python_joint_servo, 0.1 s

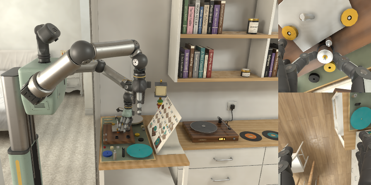R joints 133 25 -121 85 -84 38 52, 571 -199 453, 0 0 -100, 0 100 0, 126, tips 0 -75 145, 23 74 147, 0 74 147, -23 74 147. L joints 81 54 -106 90 -66 -3 4, 513 353 73, -2 -3 -100, 52 85 -4, 26, tips 0 24 145, 23 -79 145, 0 -20 146, -23 -80 145. Torso joints 829. Base. Camera 519 -1475 954, 4 95 -32, 100 -3 2
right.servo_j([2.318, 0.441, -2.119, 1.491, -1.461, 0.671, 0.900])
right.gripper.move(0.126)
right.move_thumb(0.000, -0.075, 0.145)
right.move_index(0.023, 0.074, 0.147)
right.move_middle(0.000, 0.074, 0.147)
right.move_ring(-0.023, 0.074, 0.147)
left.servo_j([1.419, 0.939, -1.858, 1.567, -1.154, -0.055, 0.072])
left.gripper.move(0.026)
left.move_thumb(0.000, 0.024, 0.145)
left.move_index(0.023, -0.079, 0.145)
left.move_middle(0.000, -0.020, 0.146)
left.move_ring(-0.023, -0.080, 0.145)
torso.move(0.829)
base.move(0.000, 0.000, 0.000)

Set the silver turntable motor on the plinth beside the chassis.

left.servo_j([1.415, 0.938, -1.859, 1.564, -1.150, -0.056, 0.069])
left.gripper.move(0.012)
left.move_thumb(0.000, 0.016, 0.143)
left.move_middle(0.000, -0.008, 0.143)
left.move_ring(-0.023, -0.079, 0.145)
